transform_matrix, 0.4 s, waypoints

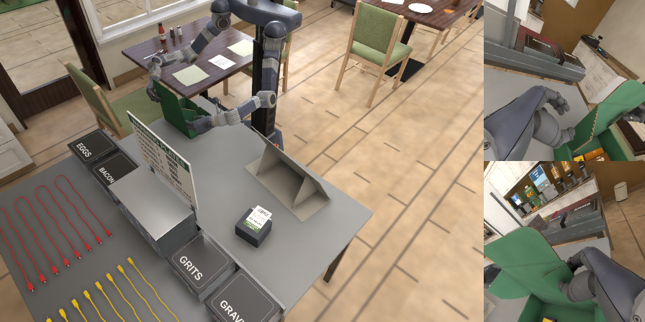R 659 -82 964, -3 90 -43, 100 -1 -9, 2, tips 13 39 123, 21 56 124, 7 56 124, -11 43 56, -22 42 51. L 659 179 964, -7 -91 -42, -100 3 9, 31, tips 15 -24 124, 24 -70 125, 7 -70 125, -10 -40 66, -22 -40 58. Base. Camera 1353 1228 2035, -47 -47 -75, -71 71 0
right matrix: 0.084 0.996 -0.029 0.659 0.427 -0.010 0.904 -0.082 0.900 -0.088 -0.426 0.964; gripper: 0.002; thumb: 0.013 0.039 0.123; index: 0.021 0.056 0.124; middle: 0.007 0.056 0.124; ring: -0.011 0.043 0.056; little: -0.022 0.042 0.051
left matrix: 0.072 -0.995 -0.068 0.659 -0.421 0.032 -0.907 0.179 0.904 0.094 -0.417 0.964; gripper: 0.031; thumb: 0.015 -0.024 0.124; index: 0.024 -0.070 0.125; middle: 0.007 -0.070 0.125; ring: -0.010 -0.040 0.066; little: -0.022 -0.040 0.058
base: 0.000 0.000 0.000

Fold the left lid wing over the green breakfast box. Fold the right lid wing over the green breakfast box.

right matrix: 0.086 0.996 -0.028 0.659 0.428 -0.011 0.904 -0.082 0.900 -0.090 -0.427 0.963; gripper: 0.000; thumb: 0.021 0.070 0.108; index: 0.021 0.039 0.117; middle: 0.005 0.042 0.117; little: -0.021 0.042 0.051
left matrix: 0.076 -0.995 -0.064 0.652 -0.422 0.026 -0.906 0.158 0.904 0.096 -0.418 0.963; gripper: 0.022; thumb: 0.016 -0.032 0.123; index: 0.024 -0.067 0.125; middle: 0.007 -0.066 0.124; ring: -0.010 -0.041 0.065; little: -0.022 -0.040 0.059
